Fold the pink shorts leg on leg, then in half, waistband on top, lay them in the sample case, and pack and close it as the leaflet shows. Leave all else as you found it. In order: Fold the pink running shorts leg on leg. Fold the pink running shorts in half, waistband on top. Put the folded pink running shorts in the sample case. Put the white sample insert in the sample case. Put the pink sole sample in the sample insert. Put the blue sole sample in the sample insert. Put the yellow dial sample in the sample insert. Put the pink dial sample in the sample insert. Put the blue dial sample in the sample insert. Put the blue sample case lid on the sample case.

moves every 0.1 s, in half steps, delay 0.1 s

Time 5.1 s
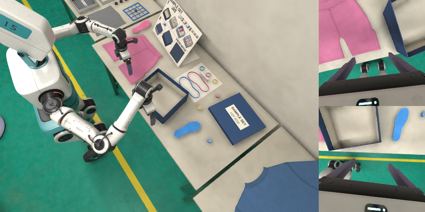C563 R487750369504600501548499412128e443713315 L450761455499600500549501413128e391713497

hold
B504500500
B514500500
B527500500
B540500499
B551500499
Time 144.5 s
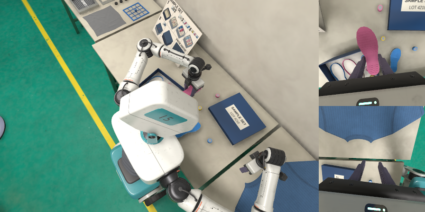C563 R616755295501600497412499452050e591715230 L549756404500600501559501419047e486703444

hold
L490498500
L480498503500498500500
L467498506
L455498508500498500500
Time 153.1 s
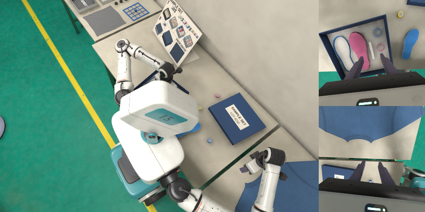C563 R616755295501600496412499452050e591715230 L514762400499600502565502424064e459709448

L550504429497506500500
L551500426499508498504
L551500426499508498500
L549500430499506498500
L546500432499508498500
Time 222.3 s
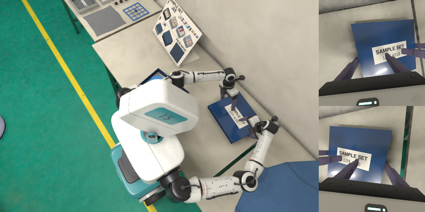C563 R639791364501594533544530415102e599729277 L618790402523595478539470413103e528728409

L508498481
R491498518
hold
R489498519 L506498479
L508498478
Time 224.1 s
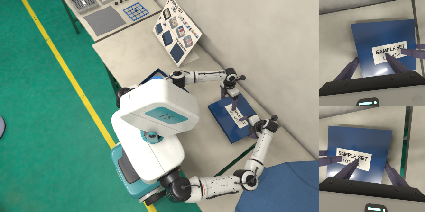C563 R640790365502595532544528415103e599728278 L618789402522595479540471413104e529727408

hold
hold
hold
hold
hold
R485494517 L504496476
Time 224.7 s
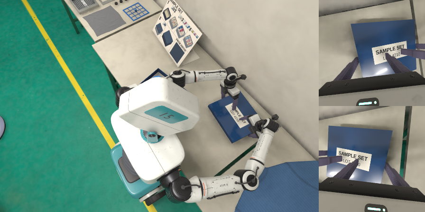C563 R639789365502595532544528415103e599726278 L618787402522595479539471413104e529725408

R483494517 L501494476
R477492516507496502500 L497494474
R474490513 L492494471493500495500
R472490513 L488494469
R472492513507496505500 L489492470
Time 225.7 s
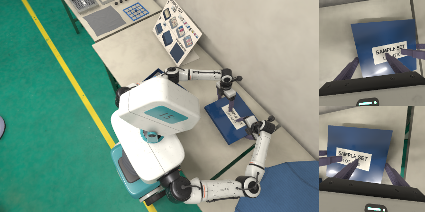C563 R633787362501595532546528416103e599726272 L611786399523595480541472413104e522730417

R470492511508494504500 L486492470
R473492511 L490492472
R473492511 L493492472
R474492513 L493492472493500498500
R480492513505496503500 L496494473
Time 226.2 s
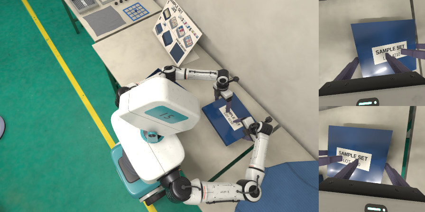C563 R628786360501595532547528416103e599726268 L606785397523595480542472414104e517732421

L502496478492502496500
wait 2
L506496479
hold
R487490518 L506492479
R487486518 L506486479
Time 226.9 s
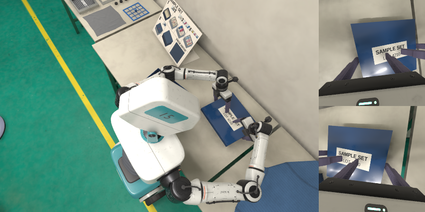C563 R628786359500595532547528416103e599726267 L605785396523595480543471414104e516733422

R487482516 L506480479
R485480517 L506480479
R485476517 L504478479
R484474518 L502476480
R483470517 L501472479493502495500
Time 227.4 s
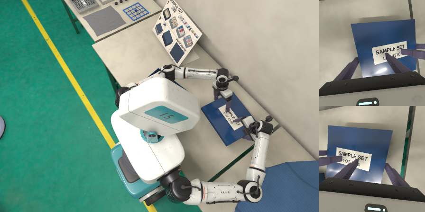C563 R627783359500595532547528416103e600725267 L605782396523595480543472414104e516731422

R483468517 L501470479
R481468518 L499466480
R480466516 L498464481
R478464518508496504500 L498464481
R475462517 L495464481
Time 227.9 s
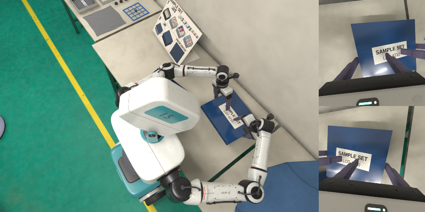C563 R625776359500595532547528416103e600722267 L603774396523595480543471414104e516729424

R474460519 L493460482
R469456519 L486456483493500495500
R468450524505494503500 L482452484
R463450524 L480452488
R459454523508496504500 L477456490492502496500
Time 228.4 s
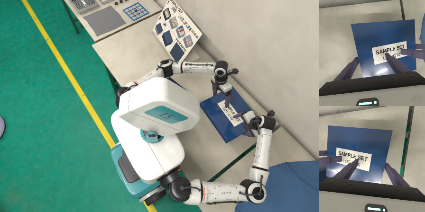C563 R621766360500595532549528417103e601718267 L598764396524595481544472415104e513726427

R458460524508496504500 L472460491492500496500
R458468524508494504500 L471468493
R458478524 L468478495495500497500
R458482524505494503500 L468484498
R456486522505494503500 L466488499493500498500
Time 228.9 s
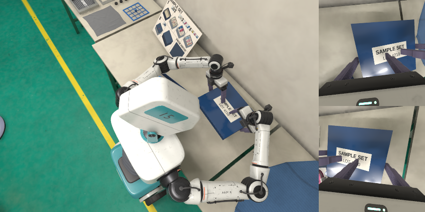C563 R613757363499595532550528418103e601714268 L589756399525595481545471416103e507724432

R456490522505494503500 L463492502493498498500
R456492522505494503500 L461492503496498498500
R455492521505494503500 L458494505496498498500
R455490521504494502500 L457494507496498498500
R455492521504494502500 L455494511496498498500
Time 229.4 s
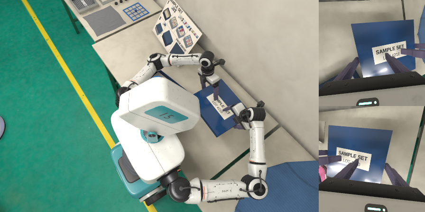C563 R604755366498594533553529420102e601714271 L579754402525595480547470417102e498725438

R454494519 L453494512497498500500
R454496519504496502500 L452496513497498500500
R457494519501494502500 L450496515499496498500
R455496518501494502514 L450496517
R454496516500496500500 L448496519498496501500
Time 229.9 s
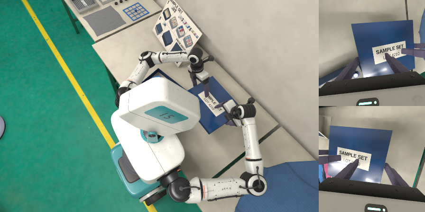C563 R592754371495594534556531423100e600714275 L565753406527594480550468419101e486727443

R455496518500496500500 L450498517
R454498522500496500500 L452498513500496500500
R452500526500496500503 L456500510
R450498527500496500485 L459500507500498503500
R450498527 L460498504500496503500
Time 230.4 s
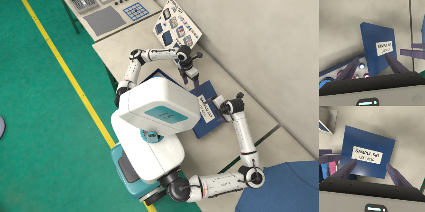C563 R579753376494594534559531425114e599713282 L552752410528594481552468421100e472727446

R451500529500496500500 L460500504
R450498527 L458500505500496500500
R452500526501496502500 L461500506
R452502526501496502500 L463500504500496500500
R453500528500496500500 L463500504498496501500
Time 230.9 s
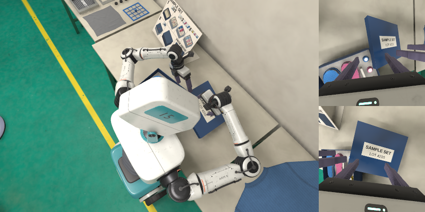C563 R565753384493594534561531427099e597712292 L541752411529594482555468423100e460725447

R451500529500496500500 L461502506498496501500
R450500527500496500500 L461500506500496500500
R449500526500496500500 L461500506
R450498527500496500500 L461500506500496500500
R452502526501496502500 L461502506
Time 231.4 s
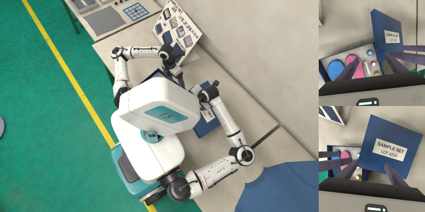C563 R551753391492594533564531429099e592710303 L531752413529594483558468425100e446721446

R452502526503496500500 L461502506498496501500
R452502526502496499500 L461502506498496501500
R450500527500496500500 L461502506500496500500
R449500529501496502500 L464500503500496500500
R450500525501496502500 L464500503
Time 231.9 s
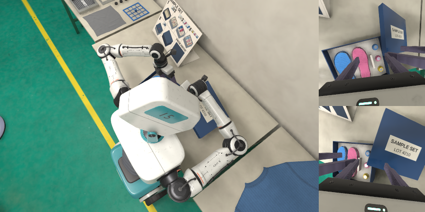C563 R539754398491594532567530432097e586709313 L520752415530594484561469428098e429711441

R455502524503494503500 L461502503497498500500
R458504521 L461502506
R462502520503496500500 L464502503499498498500
R465500518 L465502505
R470502517503498500500 L468502505497500500500
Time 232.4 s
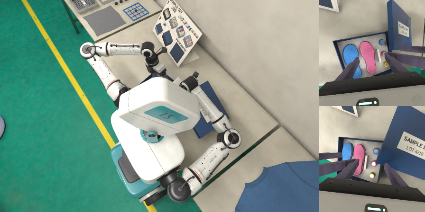C563 R528754402489594532569530435097e580708320 L508753419530595486564470430098e413697430

R474502516 L471504505497500500500
R478504515501498502500 L475506504497500500500
R480504513 L477506503
R482506512 L481508502498500501500
R484510513503500500500 L483510501500500500500
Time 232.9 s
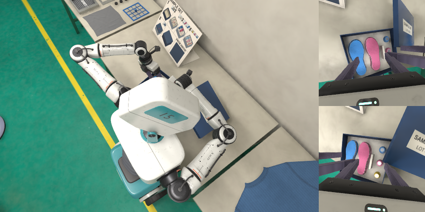C563 R521755405488594532571530437099e576708324 L500754422531594486565469431099e405691420

R486510511 L486510498500500500500
R486510511501500502500 L490510498
R488508510 L495510497
R489506512 L498508494
hold
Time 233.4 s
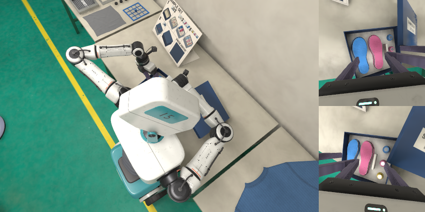C563 R517758407488594532572531438098e573709326 L497756423530594487567469432098e403689416

R495500507 L502502490497502500500
hold
hold
R495494507 L501500492
R495492507 L498498494
R494490505 L496496498
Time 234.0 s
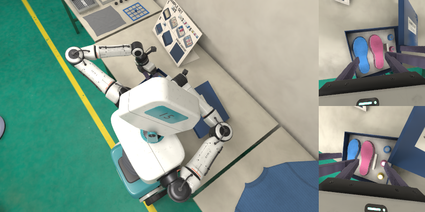C563 R516758408488594532572531438097e573709327 L496756423530594487567469433098e402689416

R495488504 L493494501
R497484503 L493492503
R497480503 L489492506
R497478503 L488492510
R500480500500500500500 L489490512
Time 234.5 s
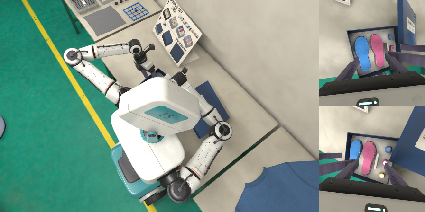C563 R515754408488594532572531437099e572707328 L493754425531594486566468432100e401689414

R502480499 L490488513
R502482499 L492488512
R500484497 L492490509
R500488497 L495492507
R503494497503502503500 L500494503501500502500
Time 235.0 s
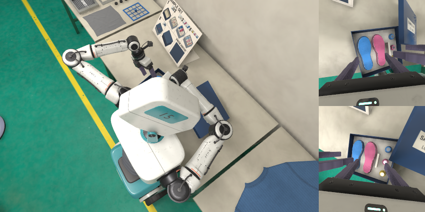C563 R515749408488594532572531437099e571705328 L491751427530594486566468432100e400689412

R507498497504504505500 L506496501503502503500
R517500492504504505500 L515496496504504505500
R521502488504502505500 L522496495504504505500
R530506486505502506500 L529496495504504505500
R537508486505504506500 L536496494504504505500
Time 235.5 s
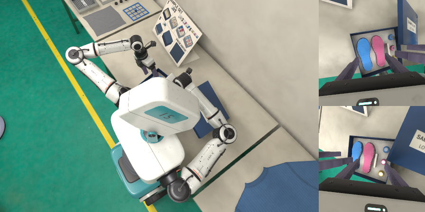C563 R519749406485592536569536437099e576706324 L494750427527596488565473430100e403689416

R543508481505504506500 L543496493504504505500
R548504477502504506500 L545498492502504506500
R551504471502504506500 L548498490502504506500
R555504469504502505500 L552496489503504503500
R555504469504502505500 L554498487503504503500
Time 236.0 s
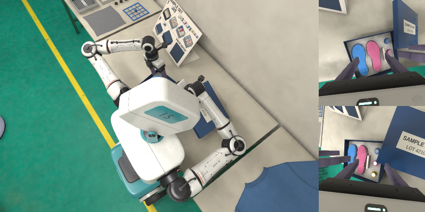C563 R532750400481589541564543436099e586711313 L506749425521597490564478426100e416698433

R553504470502504506500 L554500490503502503500e622620559
R555506469503504507500 L557500490504502505500e619584540
R556506465505502506500 L558498486504504505500e608542526
R556508465504504505500 L559498484504504505500e591516517
R555512469504504505500 L554500487504504505500e580504510
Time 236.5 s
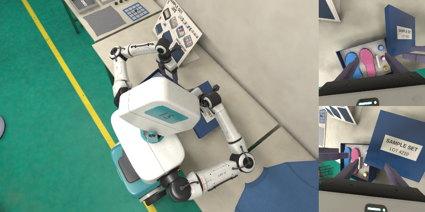C563 R547752391477586545559549436099e595717296 L522748421517598491562482424100e446721446

R551510474504504505500 L551500487505504503500e569494506
R548510477504504505500 L547500485505504503500e559490504
R543512481502502506500 L541500485503504503500e548486502
R539512481502502506500 L538504487503504503500e540484501
R538512480504504505500 L538504487503504503500e538482500
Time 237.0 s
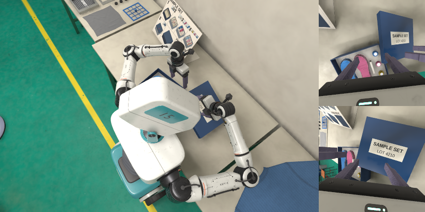C563 R560755384474583549555554436099e598723282 L535748418513599494560488421100e465720448

R536514478504504505500 L537504486503504503500e537480498
R535518477504502505500 L536506484e537480496
R534520478503502503500 L536506484501502502500e535480495
R534524478503502503500 L536506484503504503500e535478495
R533526481504504505500 L536506484503504503500e536476494
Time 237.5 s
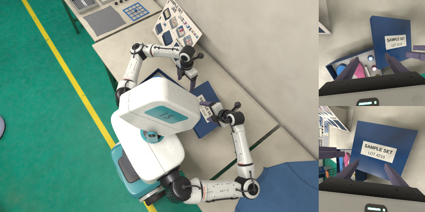C563 R570759378472581552551558437099e599728271 L545750414509600496558492419100e476715447

R535528482504504505500 L535510482503502503500e532478492
R535528482503502503500 L533510484504502502500e529476492
R535530482503502503500 L532514485504504502500e531478491
R532530482504504505500e491522473 L532516485e532490489
R527528483504504505500 L529514482501502502500e534498488
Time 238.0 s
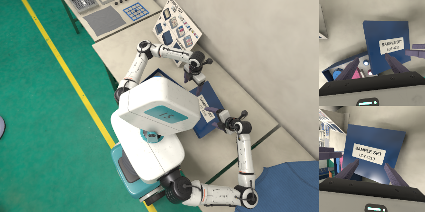C563 R580767373471578556547562437099e597732262 L554753409506600499556496417100e486708445

R524530486 L525512483503502503500e530502489
R521526488503502503500 L522510485
R518526488 L518512488501502502500
R521520491501502502500 L517510489501502502500
R519518492501502502500 L512512490501502502500
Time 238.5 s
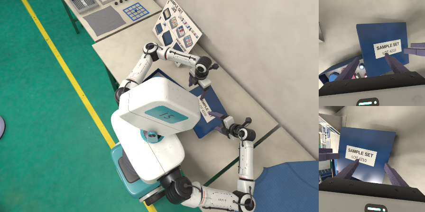C563 R586774370469575558543565438099e595737256 L560756405503600501554499416100e494708442

R515516493503502503500 L511510491501502502500
R512514493 L509506495
R509514495 L509506495
R507510497 L507504497
L504502499
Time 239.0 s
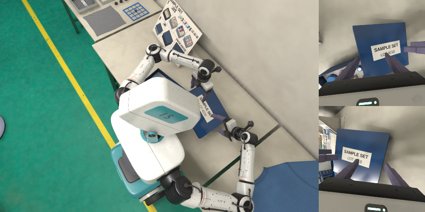C563 R589778368469574559542567438099e594739254 L563758404502600501554500416100e498709440

hold
hold
hold
R500502500501500502500 L500502503
R498504501 L498506504
R498506504501500502500 L498508507
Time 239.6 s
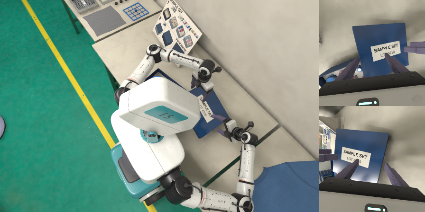C563 R590779368468574560541567439099e594739254 L563759404502600501554500416100e498709440

R497506505501500502500 L496508508
R497508503504500502500 L495508507497500500500
R497508503 L497510505
R495508504501500502500 L498510504
R494508505 L498510504
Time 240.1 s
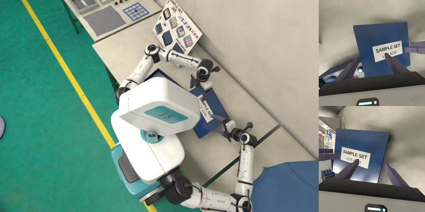C563 R589780369467572561540569440099e593741254 L562761405502600500554499416100e496711441

R495508504 L500510503
R497508503 L500510503
R498510504 L500510503
R497512505 L498510501
R497510505 L497510503
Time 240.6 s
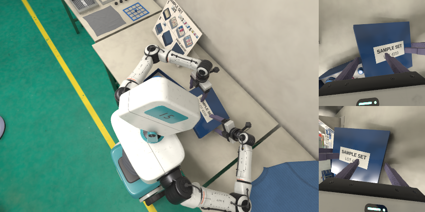C563 R588783370467572561540569440099e593742255 L562764406502600500554499416100e495712441

R495508504 L496510501
R494508505 L497510500
R495506504 L499508498
R498504504
hold
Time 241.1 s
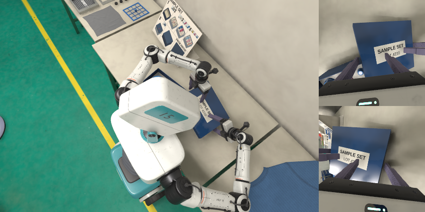C563 R587785371467572561540569440099e593743255 L561767406502600500554499416100e494713441

R500500500
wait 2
R500498503 L502500499
R498496504 L503502495
R497496505 L505504493
R495496507 L505504493
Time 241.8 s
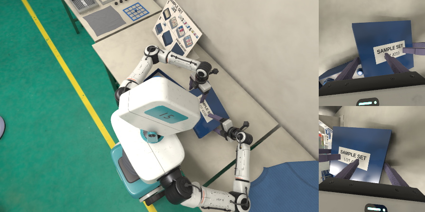C563 R587785372467572561540569440099e593743256 L562767406502600500554499416100e495713441

R496498508 L505504493
R495496509 L504504492
L504504492
R493496508504500502500
hold
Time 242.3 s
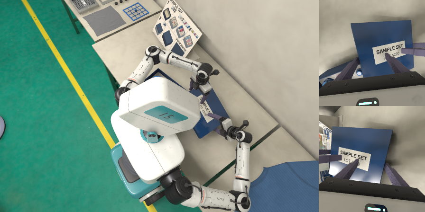C563 R586785372468573560540568439101e593743257 L562767405502600501554500416102e496713441

R492496509 L504504492
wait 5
L505504491
hold
hold
R490494510
R487492513 L507504487
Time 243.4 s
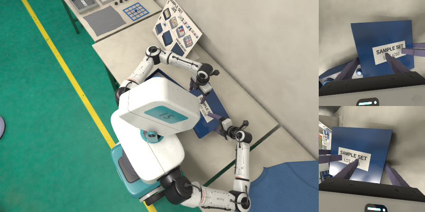C563 R586785372468573560540568439101e593743257 L562767405501600502554501416103e497713440

R485490517 L510506484
R485488517 L511504481495500497506
R485484520505498503507
R484480521 L509502480
R482478522
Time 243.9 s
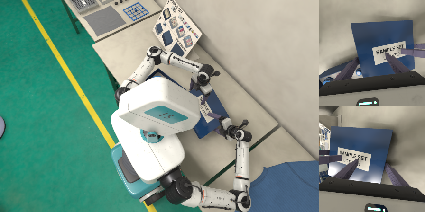C563 R586785373469575559541566437104e594742258 L563767405500600503555503416104e498713440

R482478522 L511500478
R482478522
R482478522 L514502479
R482478522 L512502477
R480478523 L512500477
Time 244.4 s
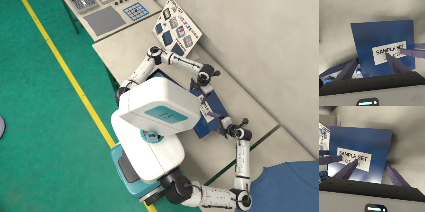C563 R586784373469576558542565436105e594742259 L563767404500600504555504417105e499713439

R480476523 L511500478
R480476523 L511500478
R480476523 L512502477
R480476523 L512502477
R480476523 L512500477
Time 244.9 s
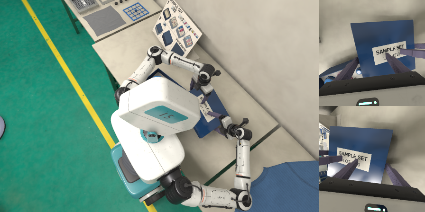C563 R586783373470576557542565436106e594741259 L563766404499600504555504417105e499712439

hold
R480478523
hold
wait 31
R480478523 L512504477
R480476523 L511502478488502492500
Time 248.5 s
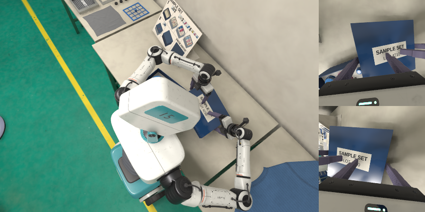C563 R586782373470576557542565436106e594741259 L563765404499600505555504417105e499712439

R480474523512498506500 L512502477
R480474523 L512502477488502492500
R479472525511498504500 L511502478488502492500
R479472525511498504500 L510500477487502490500
R479470525511498504500 L510500477487502490500
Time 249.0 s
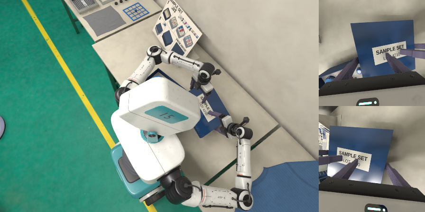C563 R586780373471577556543563435106e595740260 L563764405501600503555503416105e498712439

R480470523511498504500 L510500477487502490500
R480470523511498504500 L509498480486502488500
R479468525510498502500 L510498477486502488500
R479468525508498504500 L510498477486502488500
R478466523508498504500 L509496480486502488500
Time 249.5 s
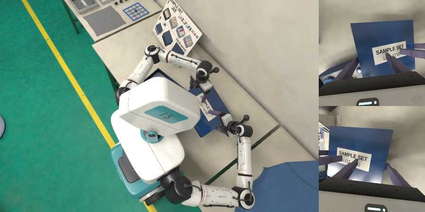C563 R586777373473580554545560434106e596737261 L562762405504600501555498417106e496712441

R478468523510498502500 L509496480486502488500
R479470525510496502500 L510496477486502488500
R479470525508496504500 L510496477486502488500
R478470523508498504500 L509496480486502488500
R476470524510498502500 L508498478486502488500
